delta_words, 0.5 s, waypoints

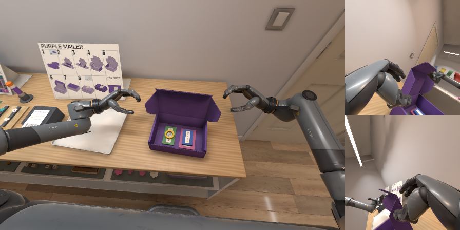R 227 432 381, -94 23 -25, -32 -40 86, 47, tips 16 15 123, 26 78 125, 6 79 124, -15 79 121. L -162 475 401, 92 28 -28, -37 36 -86, 47, tips 17 -15 124, 26 -79 125, 6 -79 125, -15 -79 121. Base. Camera 1478, 0 81 59, 100 0 0

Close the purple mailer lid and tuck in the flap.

R left 17 down 32 away 7 tipnear 12 cw 4 tipleft 5 close 1t500500500i500499500m500500500r500500500 L right 36 up 7 away 39 tipnear 12 cw 11 tipright 6 open 1t500500500i500500500m500500500r500500500 B500500500
